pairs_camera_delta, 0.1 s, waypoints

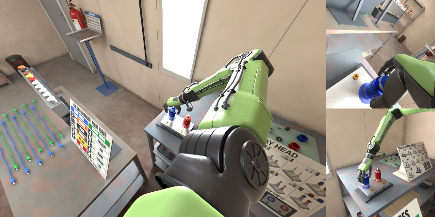R 61 20 827, 3 57 82, -95 -24 20, 57, tips 15 10 124, 24 83 126, 6 83 125, -10 40 66. Base. Head -52 50. Camera 1586, 0 -64 -77

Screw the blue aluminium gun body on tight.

position x=+0 y=-1 z=+0 rotation rx=+0.1 ry=+0.2 rz=+0.4 grip=-2 thumb thumb_x=+0 thumb_y=+3 thumb_z=+0 index index_x=+0 index_y=-2 index_z=+0 middle middle_x=+0 middle_y=-3 middle_z=+0 ring ring_x=+0 ring_y=+0 ring_z=+0 | base forward=+0 left=+0 turn_left=+0.0 | head pan=+0.3 tilt=+0.2
